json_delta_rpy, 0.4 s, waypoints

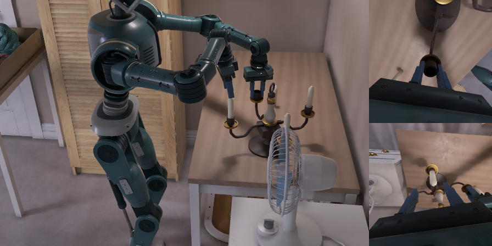R 422 -107 1110, 17 3 -99, -21 98 0, 64. L 542 96 979, 0 0 -100, -98 -21 0, 29. Base. Camera 399 -1610 1940, -8 84 -54, 100 7 -3

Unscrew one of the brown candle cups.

{"right": {"position": {"x": -0.5, "y": 0.2, "z": 0.4}, "rotation": {"roll": 0.0, "pitch": 0.0, "yaw": 0.1}}, "left": {"position": {"x": 0.1, "y": 1.8, "z": 5.2}, "rotation": {"roll": 0.0, "pitch": -0.1, "yaw": 0.0}, "grip": 0.21}, "base": {"forward": 0.1, "left": 0.1, "turn_left": 0.0}}
